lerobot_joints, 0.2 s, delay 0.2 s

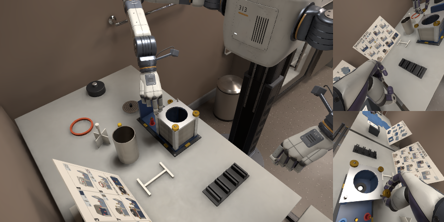R joints 98 47 -111 111 84 -37 9, 518 -102 1055, 0 0 -100, 54 84 0, 18, tips 15 28 124, 24 61 125, 6 62 125, -10 43 56, -22 42 51. L joints 84 94 -87 125 86 -50 4, 433 354 1098, 0 0 -100, -88 48 0, 20, tips 17 -23 106, 17 -72 108, 6 -44 74, -10 -40 66, -22 -39 59. Torso joints 809. Base. Camera 907 404 1678, -46 -53 -71, -73 68 -3
{"right_j1.pos": 98.1, "right_j2.pos": 47.1, "right_j3.pos": -110.7, "right_j4.pos": 110.6, "right_j5.pos": 84.5, "right_j6.pos": -37.5, "right_j7.pos": 8.7, "right_grip.pos": 19, "right_thumb_x.pos": 14.5, "right_thumb_y.pos": 28.4, "right_thumb_z.pos": 123.7, "right_index_x.pos": 23.6, "right_index_y.pos": 61.4, "right_index_z.pos": 125.3, "right_middle_x.pos": 6.1, "right_middle_y.pos": 61.8, "right_middle_z.pos": 125.5, "right_ring_x.pos": -10.2, "right_ring_y.pos": 42.9, "right_ring_z.pos": 56.0, "right_little_x.pos": -22.0, "right_little_y.pos": 41.9, "right_little_z.pos": 50.6, "left_j1.pos": 83.8, "left_j2.pos": 94.2, "left_j3.pos": -87.1, "left_j4.pos": 125.4, "left_j5.pos": 86.5, "left_j6.pos": -50.2, "left_j7.pos": 3.5, "left_grip.pos": 21, "left_thumb_x.pos": 16.7, "left_thumb_y.pos": -22.7, "left_thumb_z.pos": 106.0, "left_index_x.pos": 16.6, "left_index_y.pos": -71.8, "left_index_z.pos": 108.0, "left_middle_x.pos": 6.3, "left_middle_y.pos": -43.9, "left_middle_z.pos": 73.8, "left_ring_x.pos": -10.0, "left_ring_y.pos": -40.4, "left_ring_z.pos": 66.0, "left_little_x.pos": -21.6, "left_little_y.pos": -39.3, "left_little_z.pos": 59.3, "t1.pos": 808.6, "forward.pos": 0.0, "left.pos": 0.0, "turn_left.pos": 0.0}

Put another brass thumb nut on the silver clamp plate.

{"right_j1.pos": 97.8, "right_j2.pos": 47.1, "right_j3.pos": -110.8, "right_j4.pos": 110.6, "right_j5.pos": 84.1, "right_j6.pos": -37.3, "right_j7.pos": 8.9, "right_grip.pos": 4, "right_thumb_x.pos": 15.1, "right_thumb_y.pos": 40.4, "right_thumb_z.pos": 120.3, "right_index_x.pos": 22.6, "right_index_y.pos": 56.1, "right_index_z.pos": 124.0, "right_middle_x.pos": 6.0, "right_middle_y.pos": 56.2, "right_middle_z.pos": 123.1, "right_ring_x.pos": -10.5, "right_ring_y.pos": 42.4, "right_ring_z.pos": 55.9, "right_little_x.pos": -21.6, "right_little_y.pos": 41.9, "right_little_z.pos": 50.4, "left_j1.pos": 83.7, "left_j2.pos": 94.2, "left_j3.pos": -87.1, "left_j4.pos": 125.4, "left_j5.pos": 86.5, "left_j6.pos": -50.2, "left_j7.pos": 3.5, "left_grip.pos": 21, "left_thumb_x.pos": 17.0, "left_thumb_y.pos": -22.8, "left_thumb_z.pos": 106.5, "left_index_x.pos": 16.5, "left_index_y.pos": -72.3, "left_index_z.pos": 108.2, "left_middle_x.pos": 6.4, "left_middle_y.pos": -43.1, "left_middle_z.pos": 73.5, "left_ring_x.pos": -9.5, "left_ring_y.pos": -40.1, "left_ring_z.pos": 66.0, "left_little_x.pos": -21.4, "left_little_y.pos": -39.4, "left_little_z.pos": 59.3, "t1.pos": 808.6, "forward.pos": 0.0, "left.pos": 0.1, "turn_left.pos": 0.0}
